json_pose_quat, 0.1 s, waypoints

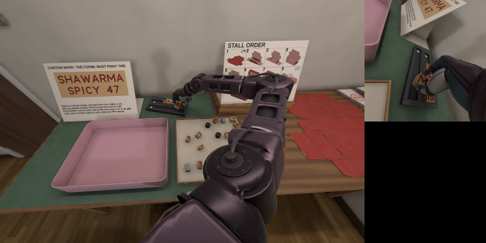R 463 -443 73, 9 2 -100, 98 16 9, 14, tips 13 20 104, 12 55 105, 6 38 53, -8 35 48, -18 35 43. Base. Head -49 49. Camera 101 -63 523, 43 -50 -75, -76 -65 0
{"arm": {"position": [0.463, -0.443, 0.073], "rotation": [0.028, 0.648, 0.760, 0.037], "gripper": 0.014, "thumb": [0.013, 0.020, 0.104], "index": [0.012, 0.055, 0.105], "middle": [0.006, 0.038, 0.053], "ring": [-0.008, 0.035, 0.048], "little": [-0.018, 0.035, 0.043]}, "base": [0.000, 0.000, 0.000], "head": [-0.860, 0.849]}

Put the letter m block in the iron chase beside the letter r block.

{"arm": {"position": [0.511, -0.438, 0.073], "rotation": [0.057, 0.792, 0.607, 0.040], "gripper": 0.000, "thumb": [0.014, 0.039, 0.099], "index": [0.015, 0.038, 0.099], "middle": [0.006, 0.038, 0.052], "ring": [-0.008, 0.035, 0.047], "little": [-0.018, 0.034, 0.044]}, "head": [-0.858, 0.849]}
